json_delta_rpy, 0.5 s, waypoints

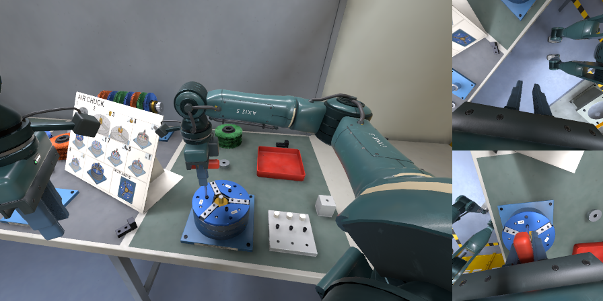R 453 -248 154, -2 -5 -100, 79 -61 1, 17. L 399 30 259, 0 0 -100, -96 27 0, 22. Base. Head -37 34. Camera 100 -53 513, 66 -50 -57, -60 -80 0

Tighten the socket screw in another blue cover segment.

{"right": {"position": {"x": -2.9, "y": 0.1, "z": 0.8}, "rotation": {"roll": 0.6, "pitch": 0.3, "yaw": 68.2}, "grip": 0.00}, "left": {"position": {"x": -0.1, "y": 0.1, "z": 0.0}}}
